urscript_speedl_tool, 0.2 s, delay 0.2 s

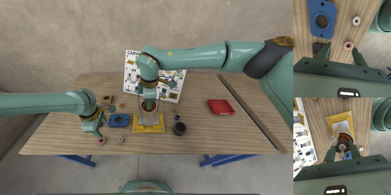R 11 361 289, 0 100 0, 1 0 -100, 41. L -219 459 211, 0 100 0, 2 0 -100, 67. Base. Head 0 48. Camera 546, 0 74 67, 100 0 0

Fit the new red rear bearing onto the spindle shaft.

speedl(in_tool([0.000, 0.000, 0.000, 0.00, 0.00, 0.00]), a=5) # right
rq_move(183) # right
speedl(in_tool([-0.019, 0.030, 0.065, 0.00, 0.00, 0.00]), a=5) # left
rq_move(101) # left
set_base([0.000, 0.000, 0.00])
set_head([0.00, 0.00])
